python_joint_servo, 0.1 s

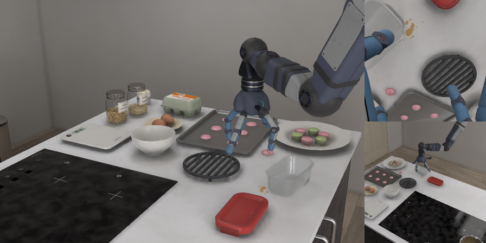R joints -68 22 85 0 -108 -30, 157 395 143, 0 0 -100, -13 99 0, 110, tips 0 -63 147, 113 0 130, 0 63 147, -113 0 131. Torso joints 633. Base. Camera -832 -288 651, 68 65 -35, 69 -73 -1
arm.servo_j([-1.193, 0.392, 1.485, 0.005, -1.879, -0.517])
arm.gripper.move(0.110)
arm.move_thumb(0.000, -0.063, 0.147)
arm.move_index(0.113, 0.000, 0.130)
arm.move_middle(0.000, 0.063, 0.147)
arm.move_ring(-0.113, 0.000, 0.131)
torso.move(0.633)
base.move(0.000, 0.000, 0.000)

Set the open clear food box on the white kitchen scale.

arm.servo_j([-1.196, 0.392, 1.486, 0.003, -1.879, -0.513])
arm.move_index(0.115, 0.000, 0.129)
arm.move_middle(0.000, 0.064, 0.147)
arm.move_ring(-0.115, 0.000, 0.129)
base.move(0.033, -0.034, -0.047)
